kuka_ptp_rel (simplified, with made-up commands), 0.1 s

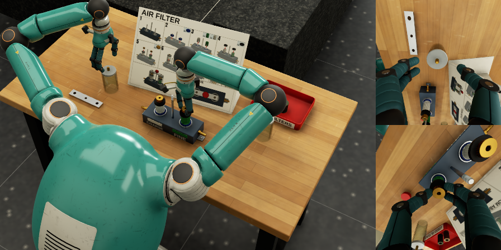R joints 139 56 -79 116 115 -88 43, 395 -45 966, 0 0 -100, 68 73 0, 21, tips 0 -19 146, 12 19 147, -12 19 147. L joints 119 95 -65 114 -68 102 50, 438 310 987, 0 -1 -100, 100 0 0, 74, tips 0 46 146, 12 -45 146, -12 -45 146. Torso joints 355. Base. Camera -653 -660 2337, 55 32 -77, 50 -86 0

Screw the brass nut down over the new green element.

R: PTP_REL {A1 -0.05, A2 0.05, A3 0.06, A4 0.08, A5 0.01, A6 0.03, A7 -0.29}
R: GRIP(17.8)
R: SET_thumb({thumb_x 0.0, thumb_y 0.2, thumb_z 0.9})
R: SET_index({index_x 0.0, index_y -1.2, index_z 0.4})
R: SET_middle({middle_x 0.0, middle_y -1.5, middle_z 0.5})
L: GRIP(74.9)
